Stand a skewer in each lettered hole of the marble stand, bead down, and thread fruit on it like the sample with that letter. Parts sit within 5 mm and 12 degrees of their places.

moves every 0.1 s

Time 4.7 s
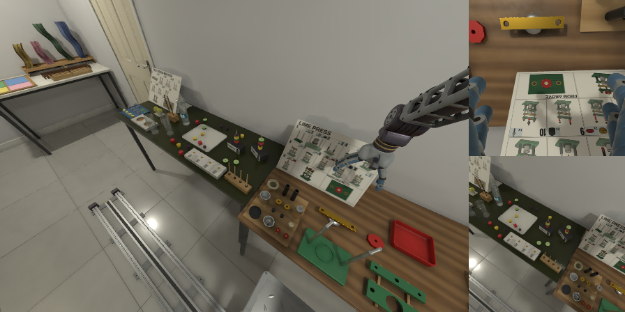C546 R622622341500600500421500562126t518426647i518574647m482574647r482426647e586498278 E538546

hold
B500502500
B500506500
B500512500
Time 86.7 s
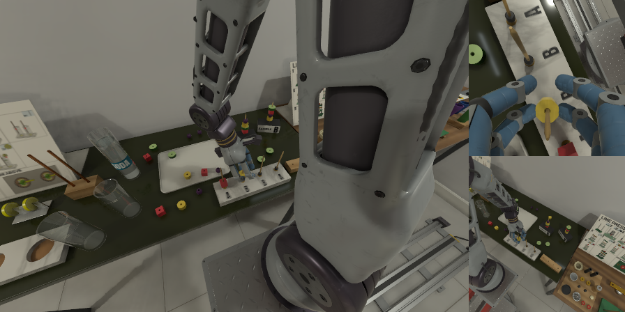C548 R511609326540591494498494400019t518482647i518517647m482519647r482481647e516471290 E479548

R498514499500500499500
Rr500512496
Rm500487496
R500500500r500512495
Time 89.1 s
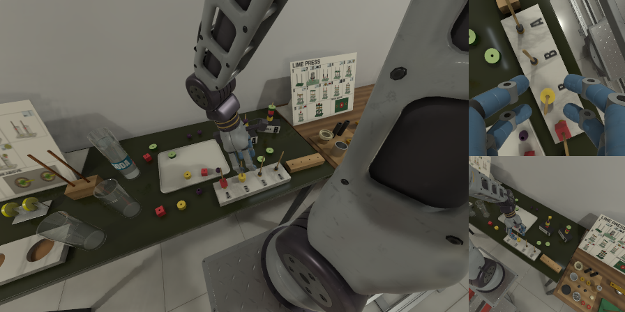C548 R509591326534594499497500400037t518474647i518526647m482527647r482474646e528466274 E479548

R482471492
R474482489499502499500
R466492487499503499500
R458501484
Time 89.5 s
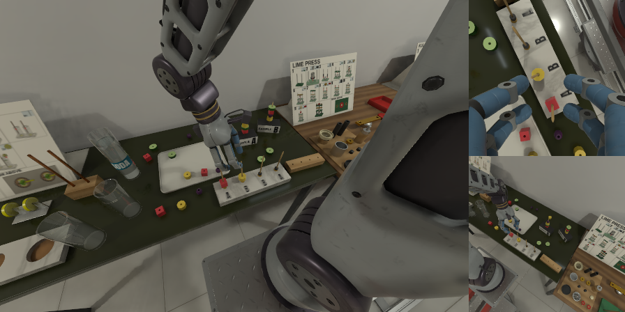C548 R497584321535594498494500400037t518474647i518526647m482527647r482474646e528465270 E479548

R452507479500502501500
R450509477500503501500
R451508477499504500500
R454509480499503500500
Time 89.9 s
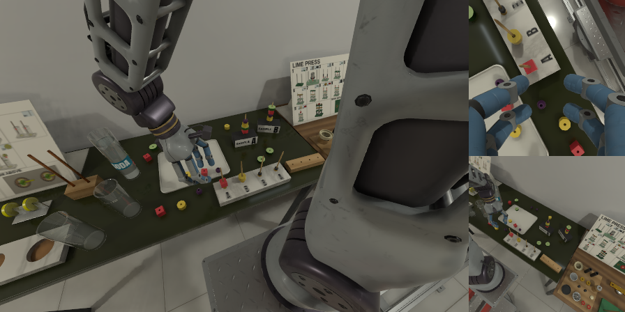C548 R476587311535594497490500400037t518474647i518526647m482527647r482474646e517467274 E479548

R458511483500503501500
R464516486
R471524488499502501500
R479533491499502501500
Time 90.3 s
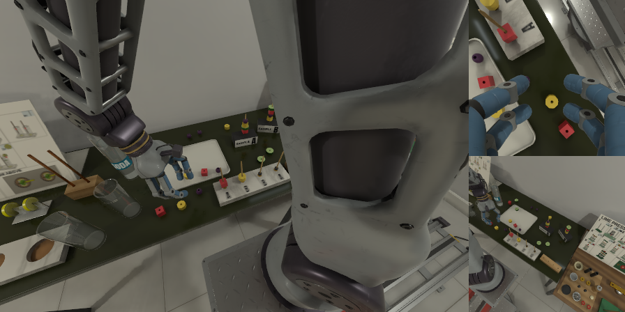C548 R461596305535594496487500401037t518474647i518526647m482527647r482474646e503471278 E479548

R487539494
R493539496500501501500
R498534498
R500525499
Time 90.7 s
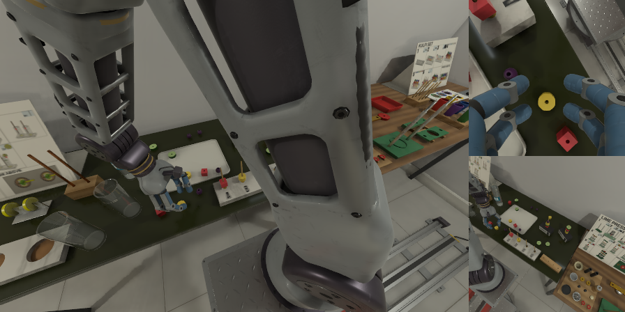C548 R459611304534594495486500401037t518474647i518526647m482527647r482474646e491477282 E479548

R501517500
R501509500500500500500
hold
R500500500
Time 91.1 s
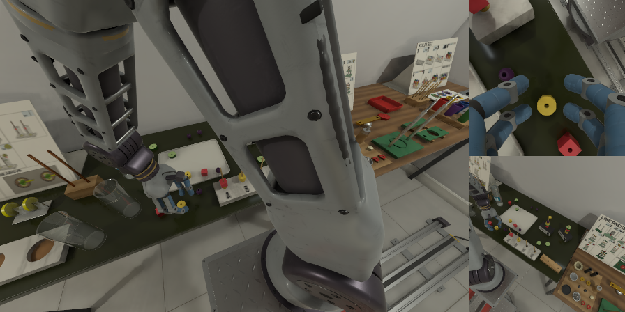C548 R459615304534594495486500401037t518474647i518526647m482527647r482474646e488479284 E479548

hold
hold
R500503500500501500500
R499507500
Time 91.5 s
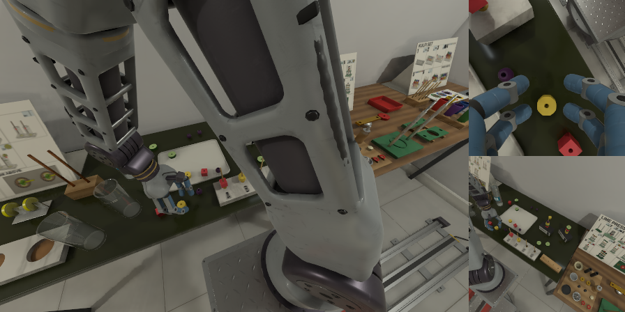C548 R459616304534594495485500401037t518474647i518526647m482527647r482474646e488480284 E479548

R499512501500502500500
R500516501500503500500
R500516500
R500512500
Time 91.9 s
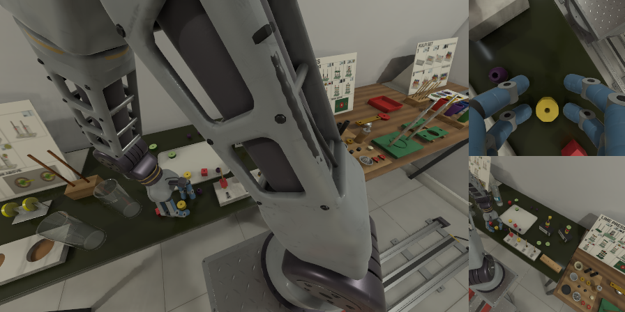C548 R458622304534594494482500402037t518474647i518526647m482527647r482474646e483483286 E479548

R500506501
hold
hold
hold
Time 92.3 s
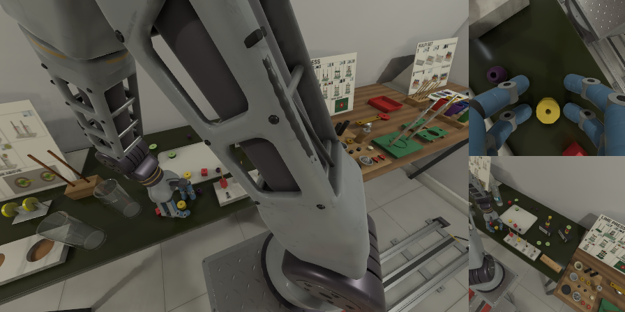C548 R458623304534594494482500402037t518474647i518526647m482527647r482474646e482483287 E479548

hold
Rt500503500i500498500m500498500r500502500
Rt500506500i500495500m500495500r500505500
Ri500495500
